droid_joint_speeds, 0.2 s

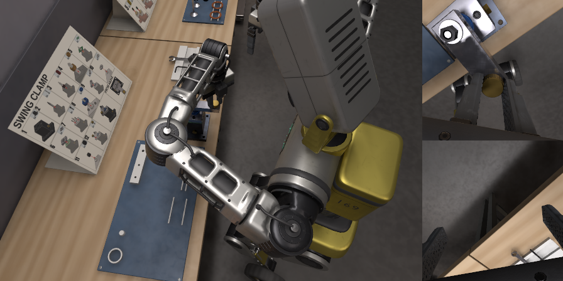R joints 0 103 20 122 -68 100 -130, 309 -360 234, 0 0 -100, 25 97 0, 110. L joints 102 -6 -92 83 -78 88 58, 364 -118 156, 0 0 -100, -51 -86 0, 24. Torso joints 347. Base. Camera 108 393 898, 24 -44 -87, -90 -44 -2

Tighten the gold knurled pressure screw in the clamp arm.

[0.00, 0.00, 0.00, 0.00, 0.00, 0.00, 0.00, 0.00, -0.11, -0.01, 0.11, -0.02, -0.12, 0.11, -2.22, 1.00, 0.000, 0.000, 0.000, 0.00]
